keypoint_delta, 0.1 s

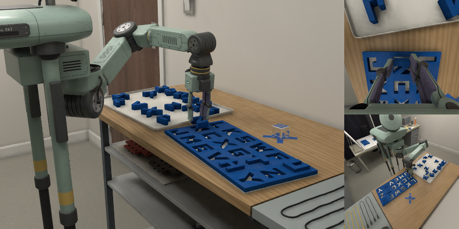R 76 455 1439, -5 99 11, 91 0 42, 40. Base. Camera 517, -1 30 95, 100 2 0

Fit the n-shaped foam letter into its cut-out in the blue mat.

R500504501505501502496501498 B500500500
